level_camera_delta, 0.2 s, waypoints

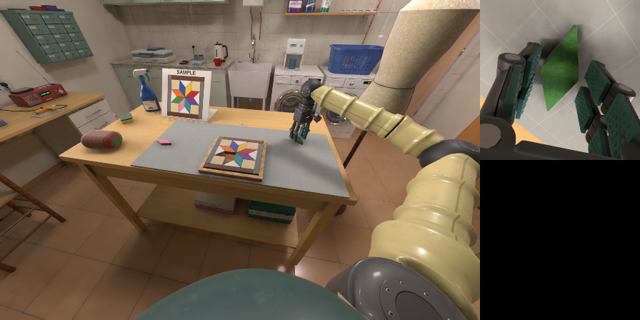R 307 462 721, 0 100 0, -93 0 -36, 47. Base. Head -22 41. Camera 1362, 0 66 75, 100 0 0

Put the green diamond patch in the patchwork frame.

R500500500500500500485 B500500500
